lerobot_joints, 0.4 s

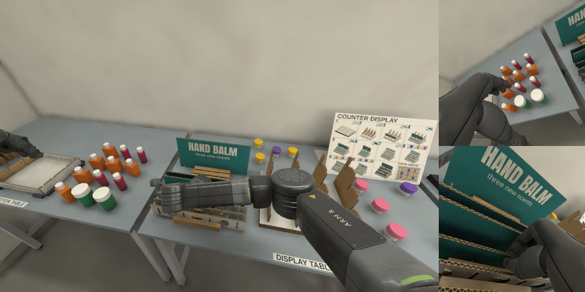R joints 69 -1 -97 82 26 -104 115, 486 42 927, 18 -11 -98, 84 -50 21, 0, tips 15 39 124, 16 54 126, 6 44 69, -9 40 61, -21 39 55. L joints 68 96 -40 119 90 -79 25, 358 430 1215, 0 0 -100, -100 0 0, 96, tips 15 12 123, 21 -106 124, 4 -106 125, -13 -107 122, -28 -104 102. Torso joints 386. Base. Head -3 39. Camera 77 -1 1490, 78 -5 -62, -6 -100 0
{"right_j1.pos": 69.0, "right_j2.pos": -1.3, "right_j3.pos": -96.6, "right_j4.pos": 81.7, "right_j5.pos": 25.7, "right_j6.pos": -104.0, "right_j7.pos": 114.7, "right_grip.pos": 0, "right_thumb_x.pos": 14.5, "right_thumb_y.pos": 38.5, "right_thumb_z.pos": 124.3, "right_index_x.pos": 16.2, "right_index_y.pos": 54.1, "right_index_z.pos": 126.0, "right_middle_x.pos": 6.3, "right_middle_y.pos": 43.6, "right_middle_z.pos": 68.9, "right_ring_x.pos": -9.5, "right_ring_y.pos": 40.2, "right_ring_z.pos": 61.2, "right_little_x.pos": -20.6, "right_little_y.pos": 39.2, "right_little_z.pos": 55.0, "left_j1.pos": 67.7, "left_j2.pos": 95.9, "left_j3.pos": -40.3, "left_j4.pos": 118.6, "left_j5.pos": 89.9, "left_j6.pos": -79.0, "left_j7.pos": 25.2, "left_grip.pos": 100, "left_thumb_x.pos": 15.1, "left_thumb_y.pos": 12.0, "left_thumb_z.pos": 123.1, "left_index_x.pos": 21.1, "left_index_y.pos": -105.7, "left_index_z.pos": 124.2, "left_middle_x.pos": 4.0, "left_middle_y.pos": -106.2, "left_middle_z.pos": 125.3, "left_ring_x.pos": -12.5, "left_ring_y.pos": -106.9, "left_ring_z.pos": 121.5, "left_little_x.pos": -28.1, "left_little_y.pos": -104.4, "left_little_z.pos": 102.2, "t1.pos": 385.6, "forward.pos": 0.0, "left.pos": 0.0, "turn_left.pos": 0.0, "pan.pos": -3.5, "tilt.pos": 38.5}

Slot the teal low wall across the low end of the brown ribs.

{"right_j1.pos": 72.8, "right_j2.pos": 3.2, "right_j3.pos": -93.7, "right_j4.pos": 89.9, "right_j5.pos": 28.3, "right_j6.pos": -101.7, "right_j7.pos": 107.8, "right_grip.pos": 0, "right_thumb_x.pos": 16.6, "right_thumb_y.pos": 48.7, "right_thumb_z.pos": 121.2, "right_index_x.pos": 17.7, "right_index_y.pos": 43.8, "right_index_z.pos": 122.5, "right_middle_x.pos": 6.3, "right_middle_y.pos": 43.6, "right_middle_z.pos": 65.0, "right_ring_x.pos": -9.4, "right_ring_y.pos": 40.1, "right_ring_z.pos": 57.5, "right_little_x.pos": -20.9, "right_little_y.pos": 40.3, "right_little_z.pos": 52.4, "left_j1.pos": 67.7, "left_j2.pos": 96.0, "left_j3.pos": -40.3, "left_j4.pos": 118.6, "left_j5.pos": 89.9, "left_j6.pos": -78.9, "left_j7.pos": 25.1, "left_grip.pos": 100, "left_thumb_x.pos": 15.1, "left_thumb_y.pos": 12.0, "left_thumb_z.pos": 123.1, "left_index_x.pos": 21.1, "left_index_y.pos": -105.6, "left_index_z.pos": 124.2, "left_middle_x.pos": 4.0, "left_middle_y.pos": -106.2, "left_middle_z.pos": 125.3, "left_ring_x.pos": -12.5, "left_ring_y.pos": -106.9, "left_ring_z.pos": 121.5, "left_little_x.pos": -28.1, "left_little_y.pos": -104.4, "left_little_z.pos": 102.2, "t1.pos": 385.6, "forward.pos": 0.0, "left.pos": 0.1, "turn_left.pos": 0.0, "pan.pos": -3.5, "tilt.pos": 38.5}
